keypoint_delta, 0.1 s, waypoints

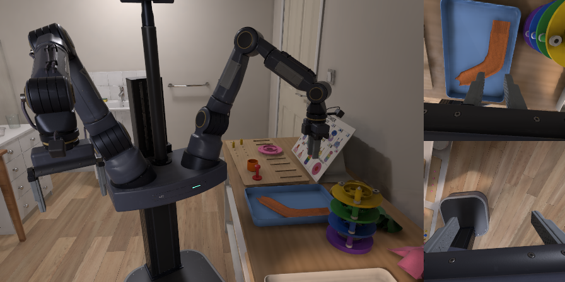R -309 311 525, 0 100 0, -87 0 -50, 110. L 357 392 928, 0 100 0, 10 -1 -99, 28. Base. Camera 1410, -1 34 94, 100 3 0

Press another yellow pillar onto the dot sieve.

R499500500501500500501500500 L475516573499501497498500507 B500500500
